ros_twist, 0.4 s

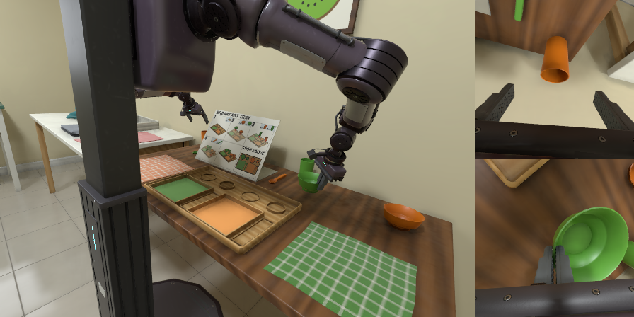R 484 -331 72, 18 27 -95, 51 80 32, 3. L 593 503 181, 62 16 -77, -25 97 -1, 110. Base. Camera -315 -597 415, 73 61 -31, 66 -75 7

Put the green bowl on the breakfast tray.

right_twist: {linear: {x: -0.066, y: 0.073, z: 0.099}, angular: {x: 0.01, y: -0.01, z: 0.20}}
right_gripper: {position: 0.000}
left_twist: {linear: {x: 0.000, y: 0.000, z: 0.000}, angular: {x: 0.00, y: 0.00, z: 0.00}}
left_gripper: {position: 0.110}
cmd_vel: {linear: {x: 0.000, y: 0.000}, angular: {z: 0.000}}
